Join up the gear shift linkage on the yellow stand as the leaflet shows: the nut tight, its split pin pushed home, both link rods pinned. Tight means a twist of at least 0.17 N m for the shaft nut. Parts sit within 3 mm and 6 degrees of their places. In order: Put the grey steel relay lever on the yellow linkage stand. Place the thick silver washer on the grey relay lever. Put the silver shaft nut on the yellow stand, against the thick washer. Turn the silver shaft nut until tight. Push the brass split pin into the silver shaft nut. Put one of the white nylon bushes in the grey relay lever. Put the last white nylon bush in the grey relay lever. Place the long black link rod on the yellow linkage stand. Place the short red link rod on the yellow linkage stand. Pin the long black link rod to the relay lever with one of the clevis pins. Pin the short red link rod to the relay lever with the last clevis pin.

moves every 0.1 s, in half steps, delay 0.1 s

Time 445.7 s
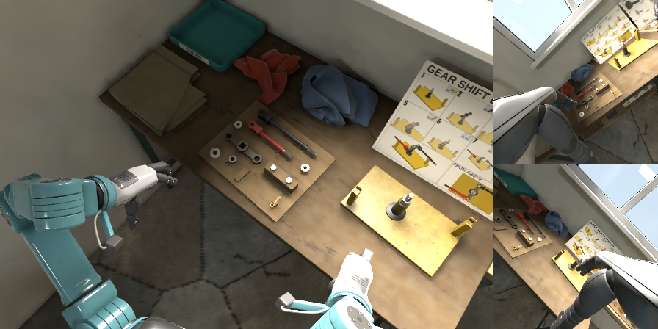C563 R535678278500600500557500582096t515488623i521606624m504606625e573665222 L443666318500600500442500418096t515512623i521394624m504394625e378665318

hold
B503502505
B509508518
B518516535
B525523550
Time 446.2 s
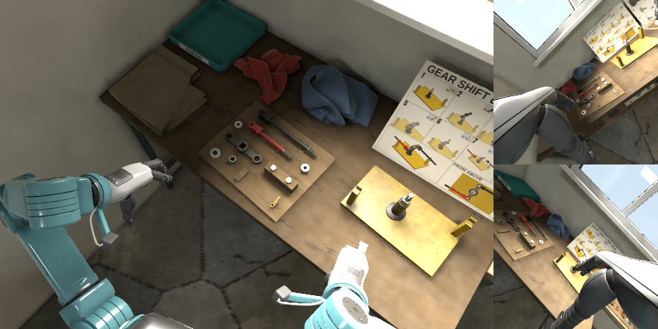C563 R530678287500600500553500585096t515488623i521606624m504606625e572665233 L436666322500600500447500415096t515512623i521394624m504394625e371665319

B530528561
B532530566
B532530565
B529527558
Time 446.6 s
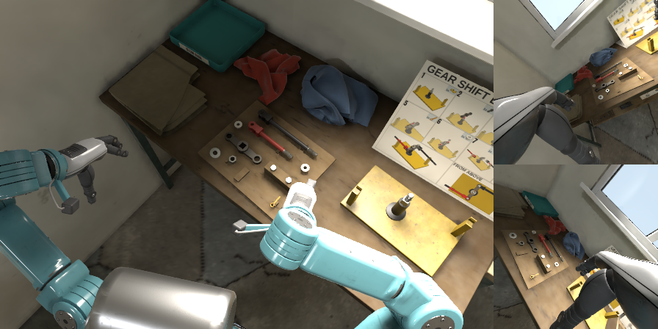C563 R508678321500600500536500593096t515488623i521606624m504606625e560665275 L410666337500600500464500407096t515512623i521394624m504394625e347665321

B524522547
B516515533
B507507515
hold
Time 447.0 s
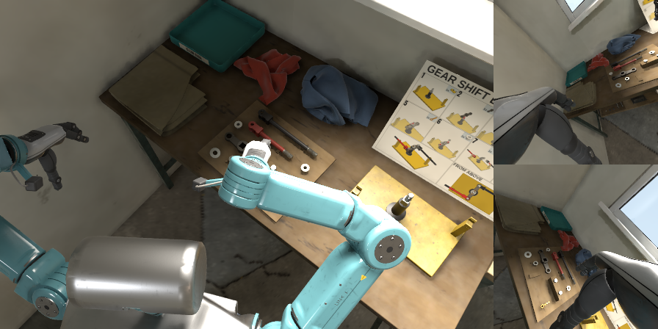C563 R493678337501600500526500597096t515488623i521606624m504606625e550665297 L394666343500600500474500403096t515512623i521394624m504394625e333666320

hold
hold
hold
hold
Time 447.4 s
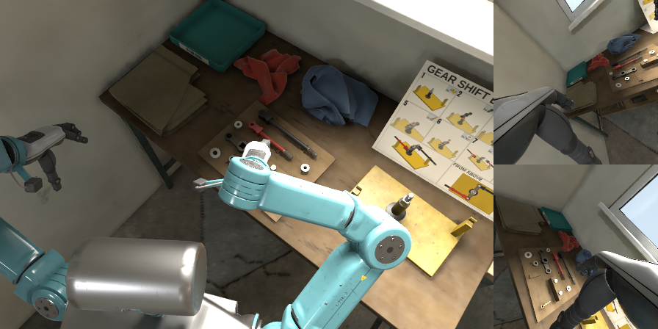C563 R494678336500600500526500597096t515488623i521606624m504606625e550665296 L395666342500600500474500404096t515512623i521394624m504394625e333665320

hold
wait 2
E495500
E474498
E442495
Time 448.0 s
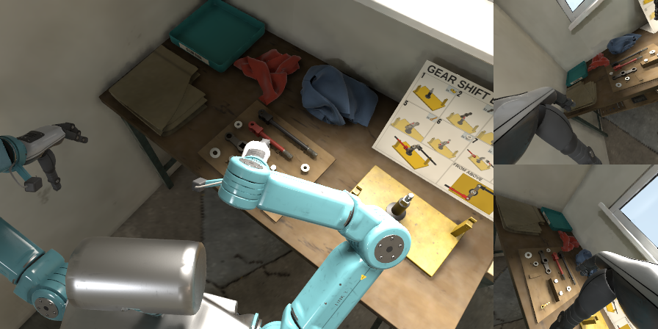C563 R494678336500600500526500597096t515488623i521606624m504606625e550665296 L395666342500600500474500404096t515512623i521394624m504394625e333665320

E409491
E385489
E376489
E385490
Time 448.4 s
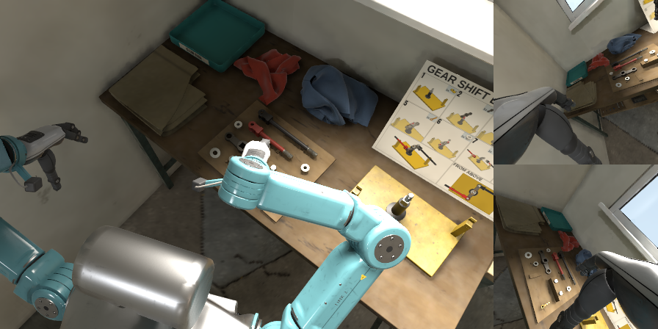C563 R494678336500600500526500597096t515488623i521606624m504606625e550665296 L395666342500600500474500404096t515512623i521394624m504394625e333665320

E411492
E446495
hold
hold
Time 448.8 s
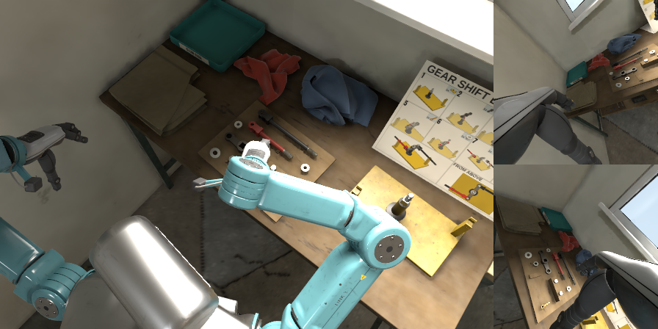C563 R494678336500600500526500597096t515488623i521606624m504606625e550665296 L395666342500600500474500404096t515512623i521394624m504394625e333665320

hold
hold
hold
hold
R496518517500504500500t500503501i500497501m500497500e500500500
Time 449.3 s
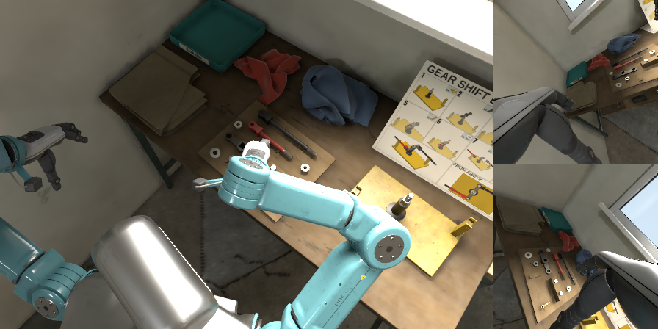C563 R494678336500600500526500597096t515488623i521606624m504606625e550665296 L395666342500600500474500404096t515512623i521394624m504394625e333665320

R493538536500510500500t500508501i500492501m500491500e497496500
R490556557500514500500t500511501i500489501m500488500e492490501
R489566570500518500500t500511500i500488500m500488500e485484502
R487576582500520500500t500511500i500489500m500488500e474486512
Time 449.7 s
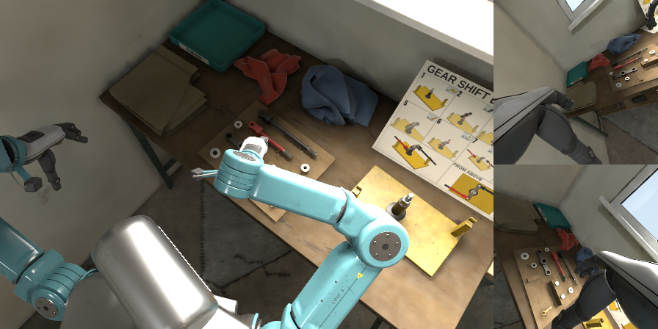C563 R492688347501600499535500594080t515499624i521594626m504595625e548663297 L395666342500600500474500404096t515512623i521394624m504394625e333665320

R486578586502520501500t500512500i500489500m500488500e467500529
R486576586503520500500t500513500i500488500m500488500e462518544
R486574583503520500500t500512500i500489500m500489500e458528548
R487578582502520501500t500510500i500495500m500497500
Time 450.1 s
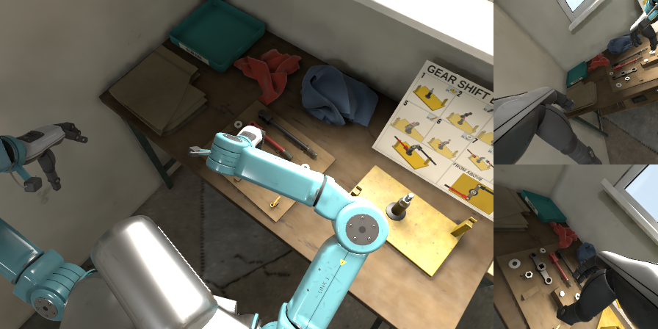C563 R490702362501600500547500588055t515511624i521582626m504582625e542663302 L395666342500600500474500404096t515512623i521394624m504394625e333665320

R489580583502520501500t500499500m500499500
R487578582503522500500t500501500i500498500m500498500
R484578582503522500500t501511498i500490498m500494499
R483580583500520500500t500501500i500498500m500498500
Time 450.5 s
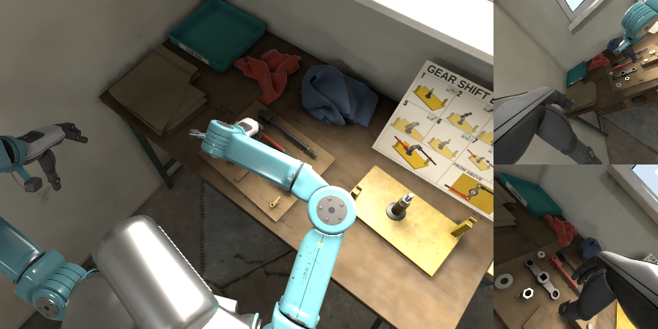C563 R487720381500600500561500579043t515517624i521575625m504577625e529674315 L395666342500600500474500404096t515512623i521394624m504394625e333666321

R485580578500518500500t500507499i500496499m500497499
R487568560503516500500t499495501i500504501m500501501
R491554540503514500500m500501500
R494530522
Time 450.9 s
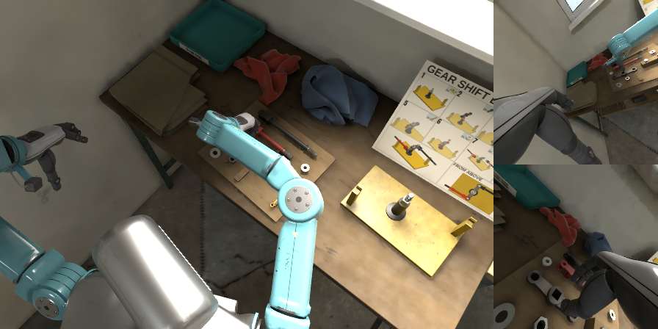C563 R485734394500600499570500572041t515519624i521575625m504576625e517684321 L395666342500600500474500404096t515512623i521394624m504394625e333666321

hold
Ri500501500
hold
hold
hold
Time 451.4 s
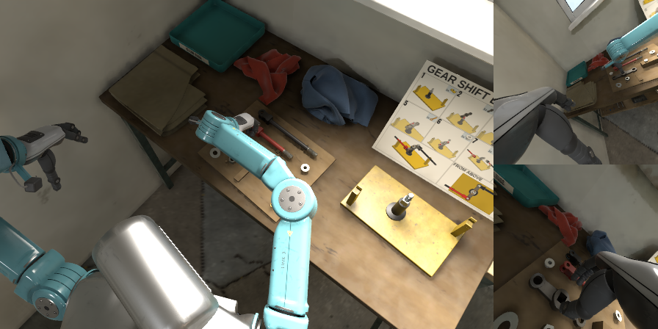C563 R485735395500600500570500571044t515517625i521576626m504577625e516685322 L395666342500600500474500404096t515512623i521394624m504394625e333666321

hold
R497512497
R497526495
R498536496
R500534500
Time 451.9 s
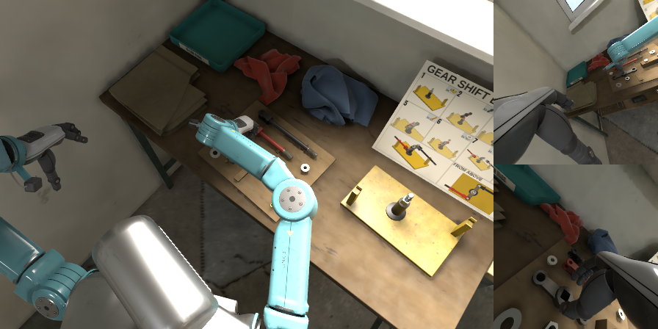C563 R484740394500600500570500571044t515517625i521576626m504577625e516687322 L395666342500600500474500404096t515512623i521394624m504394625e333666321

R499532502
R497528500
hold
R500506500
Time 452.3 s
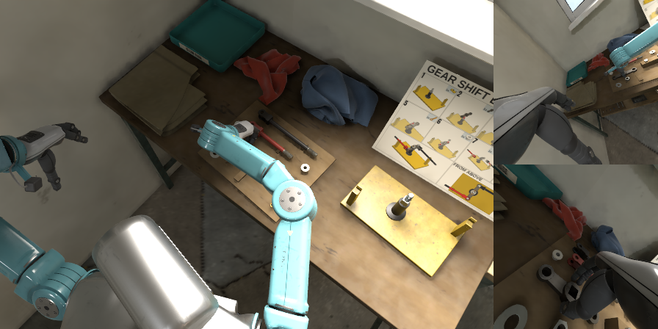C563 R484745394500600500570500571044t515517625i521576626m504577625e516690323 L395666342500600500474500404096t515512623i521394624m504394625e333666321

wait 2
Rt500506500i500494500m500495500
hold
Rt500506500
Rt500500499i500494500m500495501
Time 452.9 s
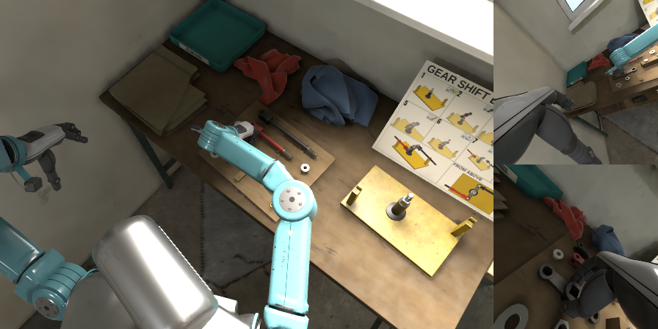C563 R484745394500600500570500571037t515520625i521571626m504572625e516690323 L395666342500600500474500404096t515512623i521394624m504394625e333666321

Ri500494500m500496501
Ri500499500m500495500
Ri500498499m500499499
Rt501511499i500493498m500497499
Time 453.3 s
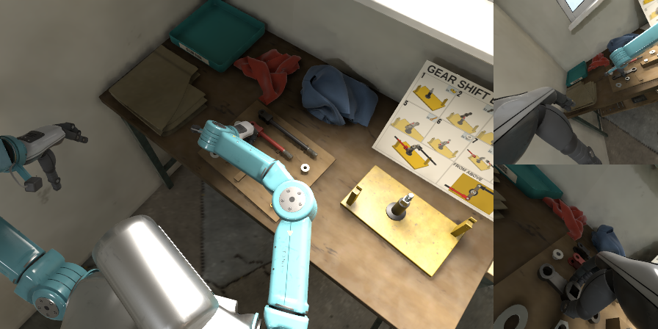C563 R484745394500600500570500571034t515519624i521569626m504569626e516690323 L395666342500600500474500404096t515512623i521394624m504394625e333666321

Rt502520496i499487496m500494498
Rt502520496i499487497
Rt502519496i499487497m500493498
R500496500t501520495i499486496
R498480499
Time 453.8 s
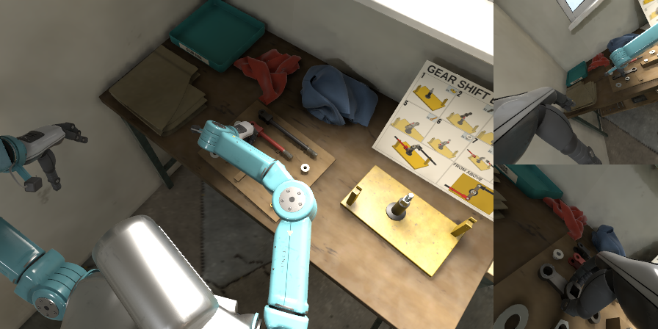C563 R484745394500600500570500571031t515522624i521567625m504568626e516690323 L395666342500600500474500404096t515512623i521394624m504394625e333666321

R500460497500498500500t502521495
R505444494500494500500t502523494i500484495m501492497
R516434490500488500500t502526493i500483495m501491497e529460485
R534420482500478500500e554450475
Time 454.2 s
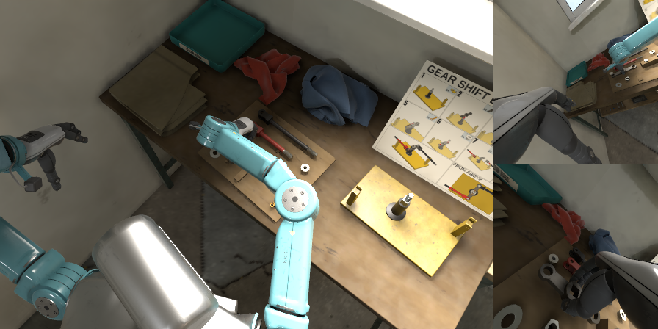C563 R485736393500600500567500574030t515522624i522566625m504568626e519685321 L395666342500600500474500404096t515512623i521394624m504394625e333666321

R545404476500470500500e573450465
R549400471500466500500e575452459
R551406472500464500500e572460457
R560412470500464500500e576470449
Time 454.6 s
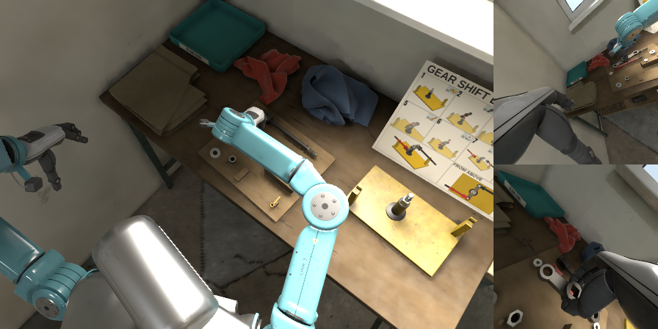C563 R495716388501600501548499588030t514522624i522566626m504568626e534675313 L395666342500600500474500404096t515512623i521394624m504394625e334666321

R574426464499462502500e583482445
R588452457499462502500e592496434
R597482449497464500500e596514427
R600492446500464500500e591522420
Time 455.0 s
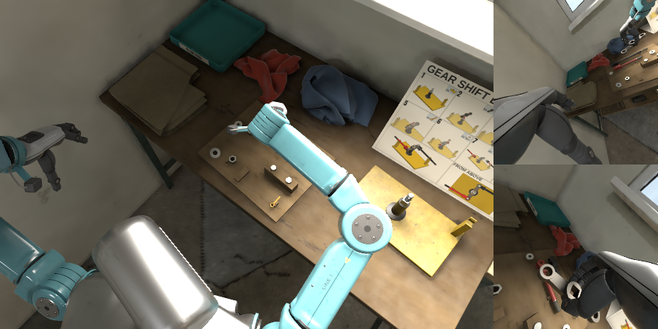C563 R512706379500600500523500597030t514522624i522566625m504568626e553674300 L395666342500600500474500404096t515512623i521394624m504394625e334666321

R599494441500464500500
R600496444500464500500
R601502448498466499500
R597502449498464499500t504526492m500491496
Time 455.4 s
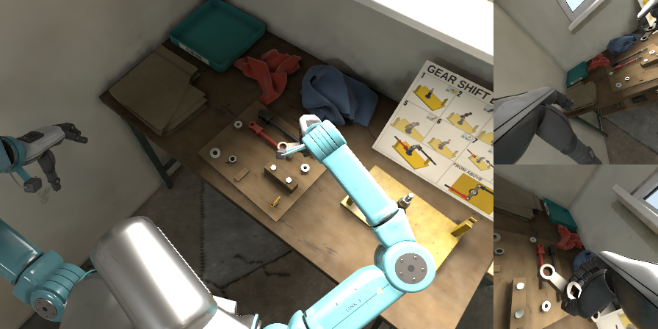C563 R533706368500600501498499600030t514522624i522566625m504568626e568681283 L395666342500600500474500404096t515512623i521394624m504394625e333665320

R594500447498464499500
R596500448499464502500
R597500449499464502500
R603502449498464499500e517514453
